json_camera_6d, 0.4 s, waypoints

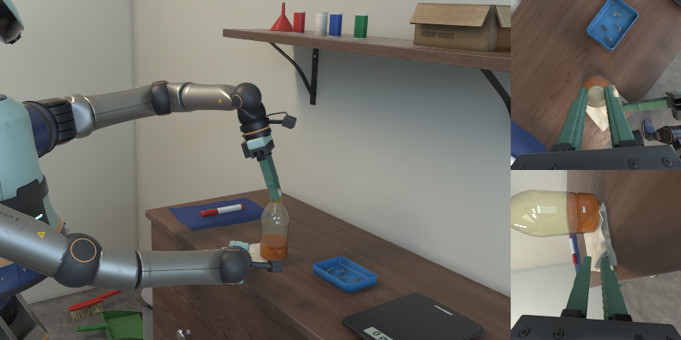R -29 198 1315, 7 8 99, -16 98 -7, 14. L 47 53 1339, 29 94 17, -23 25 -94, 24. Camera 581, 3 -96 -28
{"right": {"position": [-0.029, 0.198, 1.315], "rotation": [0.985, 0.155, -0.083, -0.160, 0.985, -0.068], "gripper": 0.014}, "left": {"position": [0.047, 0.053, 1.339], "rotation": [0.927, -0.237, -0.291, -0.232, 0.245, -0.941], "gripper": 0.024}}

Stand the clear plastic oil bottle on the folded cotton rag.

{"right": {"position": [-0.026, 0.196, 1.321], "rotation": [0.985, 0.152, -0.084, -0.158, 0.985, -0.066], "gripper": 0.014}, "left": {"position": [0.047, 0.055, 1.339], "rotation": [0.930, -0.232, -0.284, -0.227, 0.245, -0.943], "gripper": 0.010}}
